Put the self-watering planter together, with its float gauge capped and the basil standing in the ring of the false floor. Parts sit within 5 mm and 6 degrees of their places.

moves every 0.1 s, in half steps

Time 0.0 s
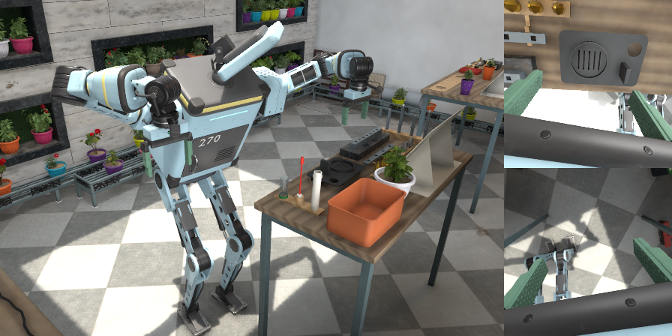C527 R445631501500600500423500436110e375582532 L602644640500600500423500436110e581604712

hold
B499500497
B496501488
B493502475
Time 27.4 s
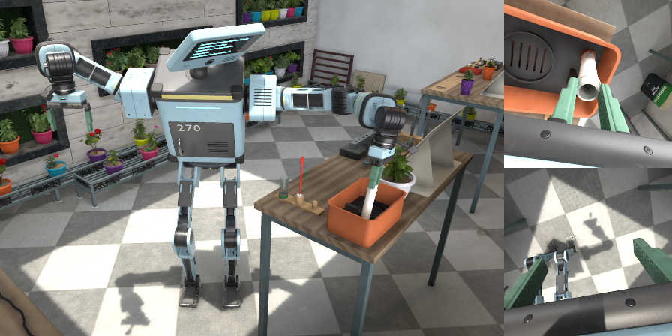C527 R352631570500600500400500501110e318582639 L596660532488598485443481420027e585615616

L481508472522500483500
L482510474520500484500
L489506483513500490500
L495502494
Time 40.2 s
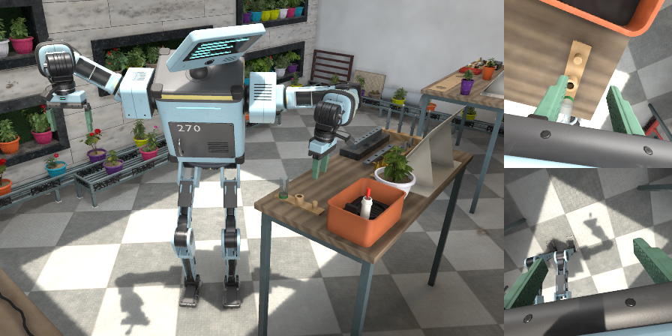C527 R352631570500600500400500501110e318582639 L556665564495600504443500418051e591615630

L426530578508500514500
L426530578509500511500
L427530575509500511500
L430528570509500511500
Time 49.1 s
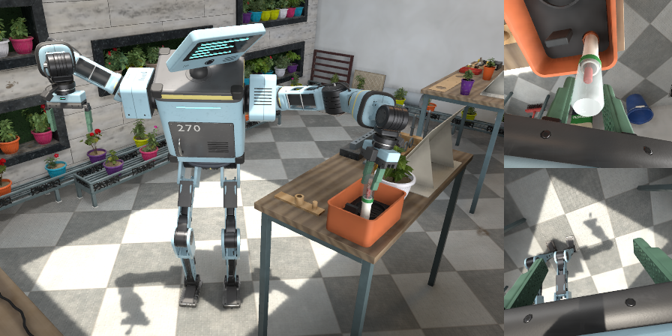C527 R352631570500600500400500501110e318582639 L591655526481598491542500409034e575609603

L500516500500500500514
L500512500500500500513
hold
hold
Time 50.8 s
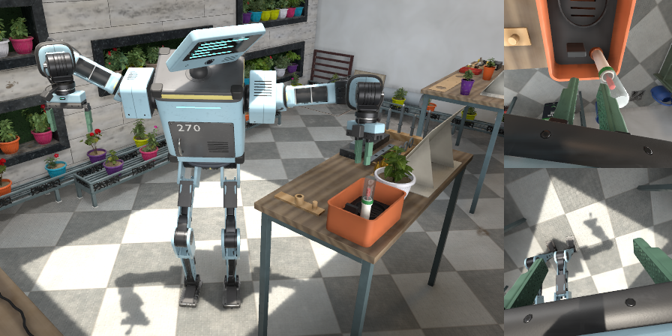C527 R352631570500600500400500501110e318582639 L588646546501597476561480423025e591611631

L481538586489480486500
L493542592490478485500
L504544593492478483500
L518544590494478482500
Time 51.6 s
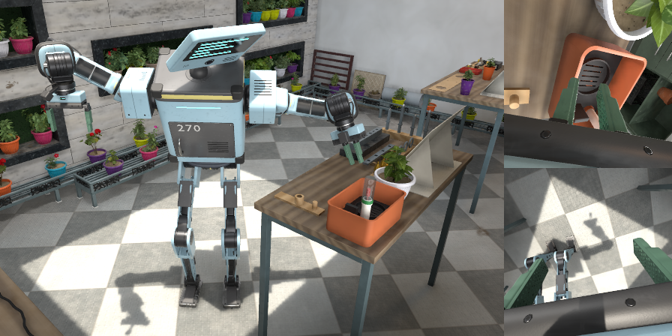C527 R352631570500600500400500501110e318582639 L597664584536588469573453451025e593645668

L562540576496480482500
L564538572496480482500
L565534566496482482500e463532567
L554526552499486486500
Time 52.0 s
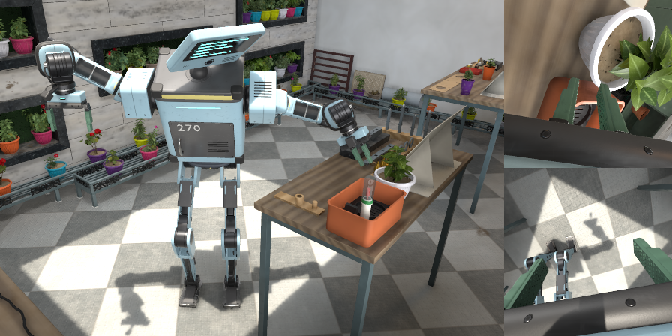C527 R352631570500600500400500501110e318582639 L611672599550582472573442462025e585656685

L536518536500492490500
L516510518501496494500
hold
hold
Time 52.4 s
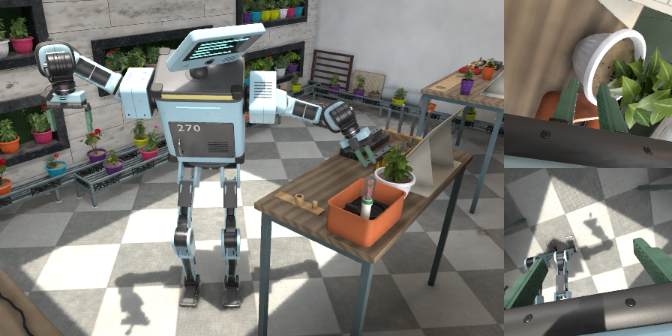C527 R352631570500600500400500501110e318582639 L614673603554580473571440464025e582658689

hold
L513518495
L525534490498498501500
L530542487
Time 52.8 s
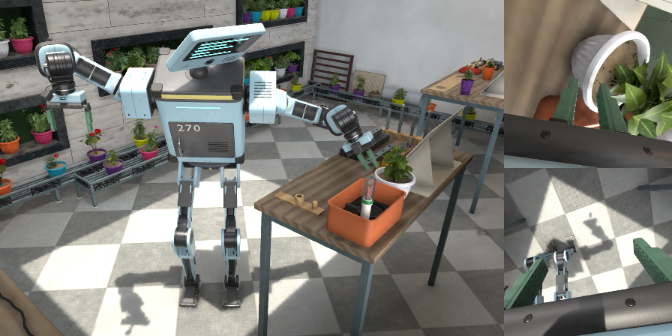C527 R352631570500600500400500501110e318582639 L617678601554580474572440465025e582658689

L530542487
L524534489e503496498
L517526492
L509514495
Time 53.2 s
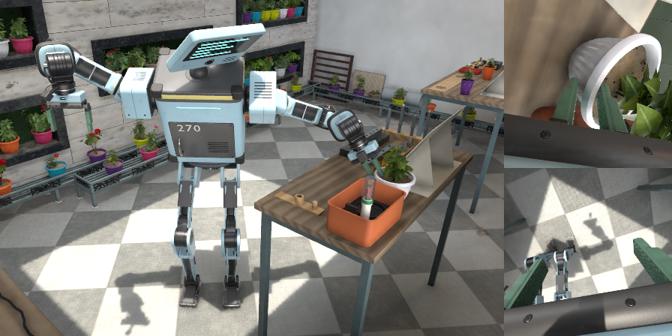C527 R352631570500600500400500501110e318582639 L622685599554580474572440465025e583658688

hold
L500502500
L500502500500500500475
hold
hold
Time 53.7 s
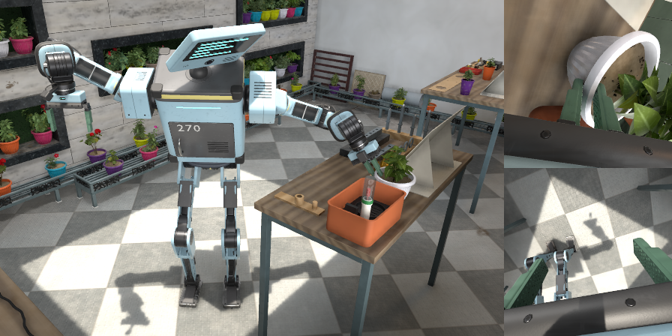C527 R351631570500600500400500501110e318582639 L622684599555579473571439465014e583658688

hold
hold
L501504502502500503500
L503500500503500508500
L506494498506500511500
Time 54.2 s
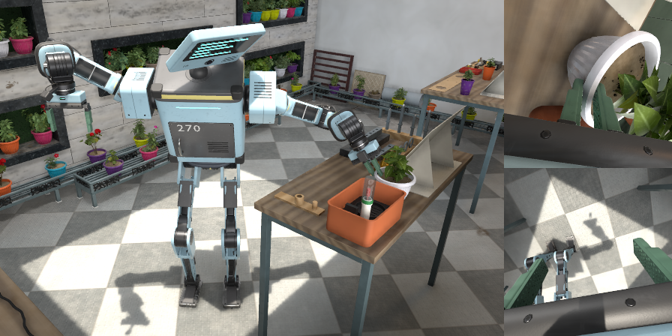C527 R351631570500600500400500501110e318582639 L622684599553580473572440465014e583658688

L508488497508500514500
L508486497507500512500
L506484498506500511500
L503480500
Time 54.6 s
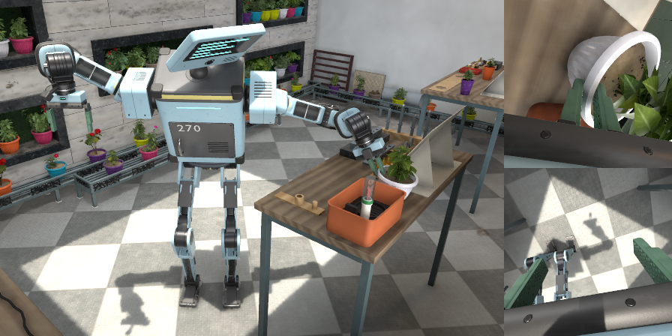C527 R352631570500600500400500501110e318582639 L624682598546586477577449462014e586655684

L502476499501500502500
L500472497499500498500
L500472497
L500476500
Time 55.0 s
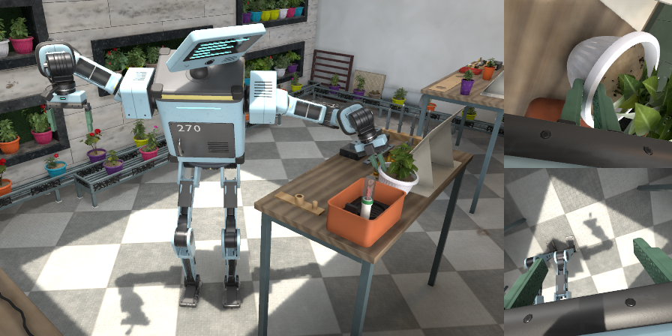C527 R352631570500600500400500501110e318582639 L624678598543588479579452461014e587654681

L498484501
hold
hold
L500484500496504495500
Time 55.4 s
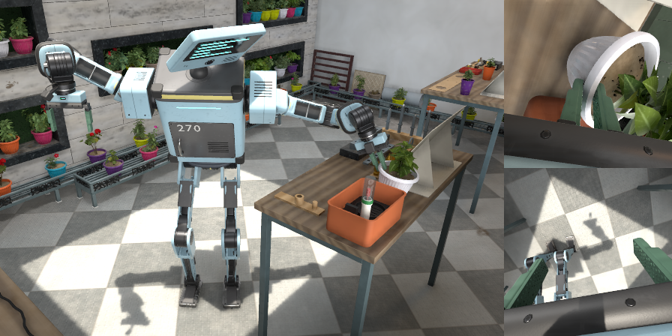C527 R352631570500600500400500501110e318582639 L624676598543588479579452461014e587654681

L500472503498508494500
L500458503498514494500
L498446501498520494500e502488503
L499434498496526495500
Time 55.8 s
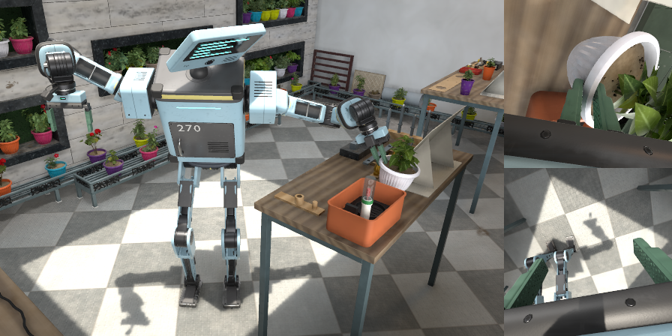C527 R352631570500600500400500501110e318582639 L624669598542587473574450454014e587653682

L495428494499530496500
L490430487499534496500
L483432478496536495500
L477442470496536495500
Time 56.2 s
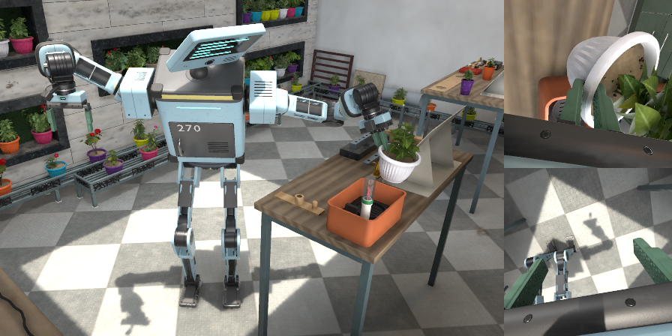C527 R352631570500600500400500501110e318582639 L622655596534587464559450437014e589650678

L470450462496534495500
L464462454496534495500
L460468445496536495500
L457476439498536497500
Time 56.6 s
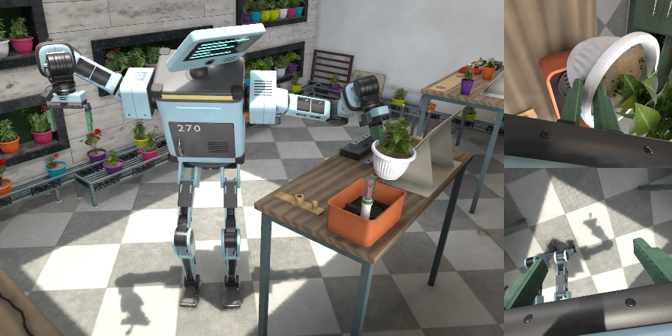C527 R352631570500600500400500501110e318582639 L615647586524586455539449423014e592646672

L457482439496536498500
L461490444496536498500
L468498449496534498500
L476510460496532498500
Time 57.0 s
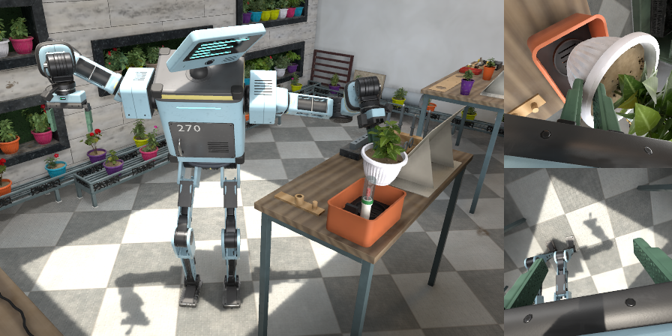C527 R352631570500600500400500501110e318582639 L606646573512586451517449416014e594641665

L485518471496528498500e502490499
L494526482494522499500
L499532493494514499500
L502542499497506500500
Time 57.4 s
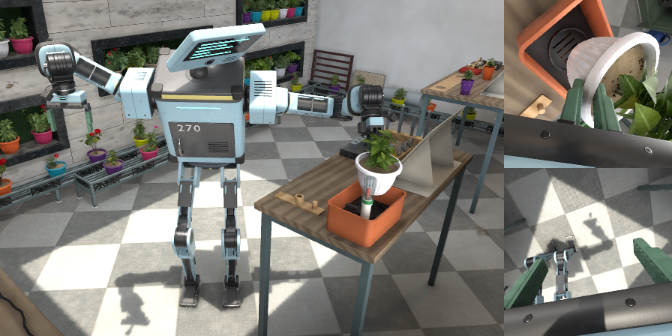C527 R352631570500600500400500501110e318582639 L604653569503586448502448414014e594640666

L500550500
L498554501
L498552501
L498538501
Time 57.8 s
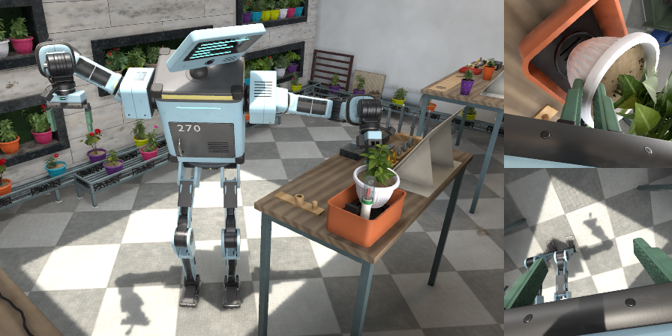C527 R352631570500600500400500501110e318582639 L605665568503586449502449414014e593643669

L498522501
L498508501
hold
hold
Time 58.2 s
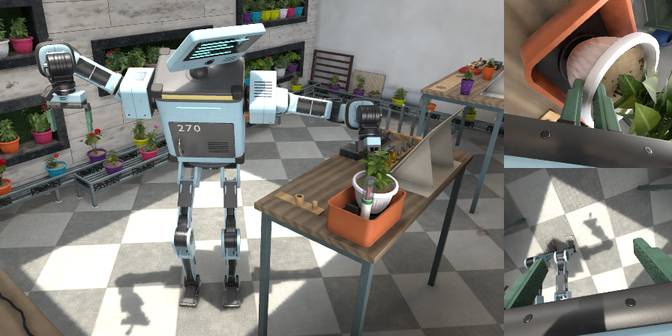C527 R352631570500600500400500501110e318582639 L604669568503586449502449414014e593644670

L498494501496502501500
hold
L500494500496500501500
hold
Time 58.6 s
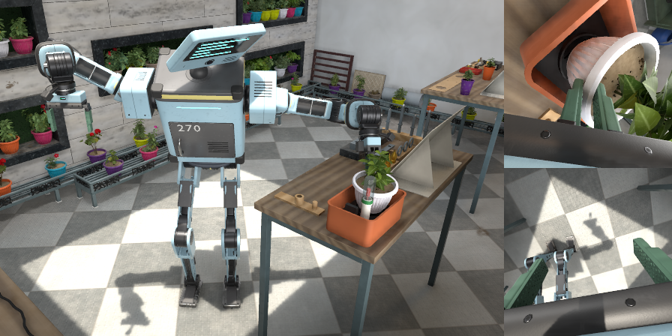C527 R352631570500600500400500501110e318582639 L604669568502586449502449414014e593644670

L500498503491500502500
L501504504490500503500
L502512506491500502500
L501514504490500500500
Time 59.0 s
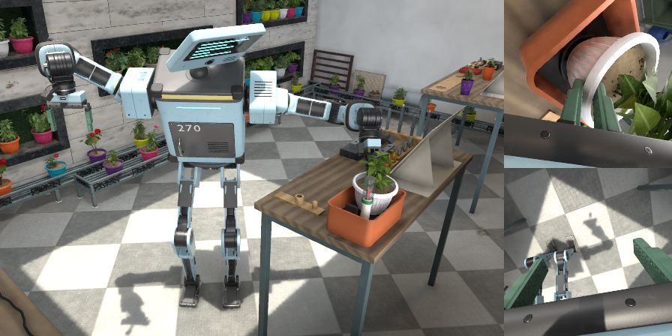C527 R352631570500600500400500501110e318582639 L605672569501584445502445416014e592647672

L498512504490500500500
L498504501
L500502503493500501500
L501504504490500500500
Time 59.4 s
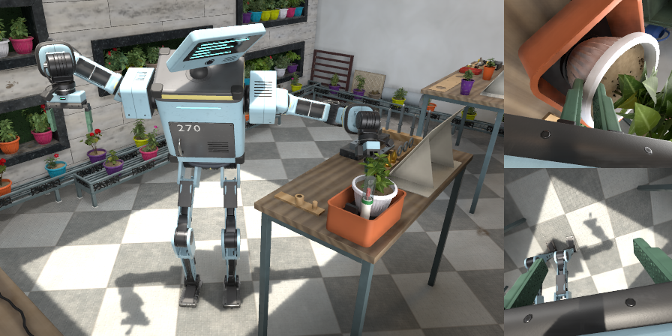C527 R352631570500600500400500501110e318582639 L605674570500582442503442418014e591649674

L501506507487500500500
L499508506492500499514e492508522
L498504504494500499512e495502514
hold
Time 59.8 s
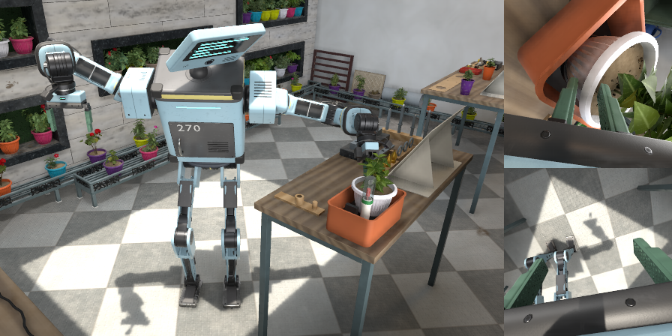C527 R351631570500600500400500501110e318582639 L605675570501579438502438421026e589651678

hold
hold
hold
hold
L500480516
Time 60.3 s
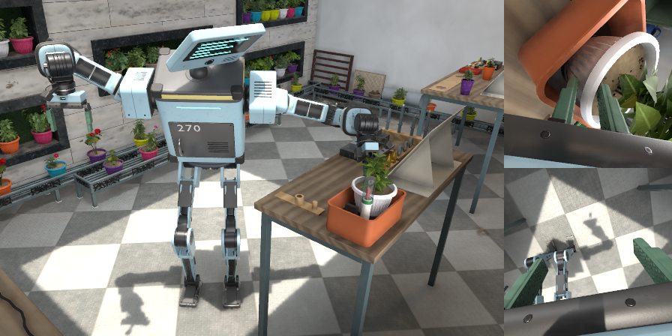C527 R352631570500600500400500501110e318582639 L605676571501578438502438422026e589651678

L499456531
L500438538
L500428538
L500416538
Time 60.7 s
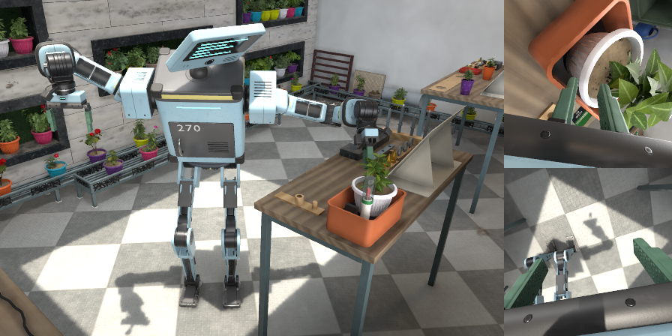C527 R352631570500600500400500501110e318582639 L605663578501578438502438422026e588652681

L497412535
L498428527
L500450516
L501474507
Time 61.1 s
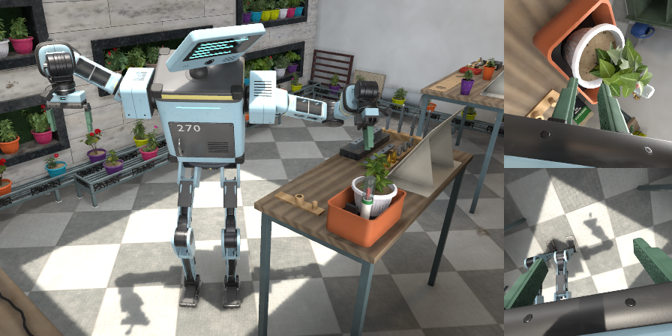C527 R352631570500600500400500501110e318582639 L604648584501578438502438422026e589650679

hold
hold
hold
hold
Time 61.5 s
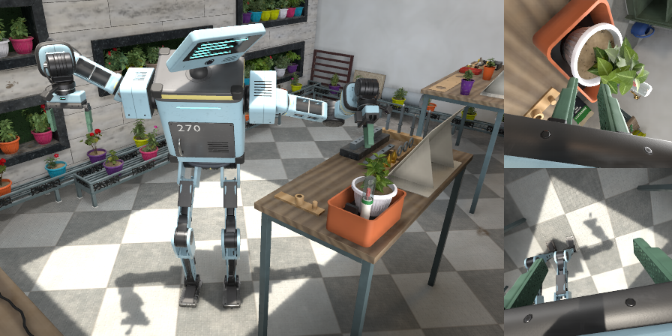C527 R352631570500600500400500501110e318582639 L604647585500578438502438422026e589650679

hold
hold
hold
hold
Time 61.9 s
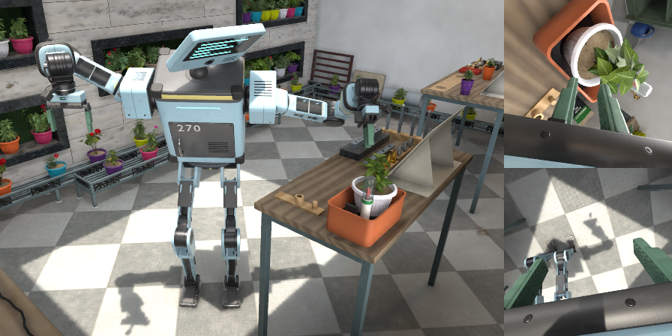C527 R352631570500600500400500501110e318582639 L604647584500578438502438422026e589650679

done
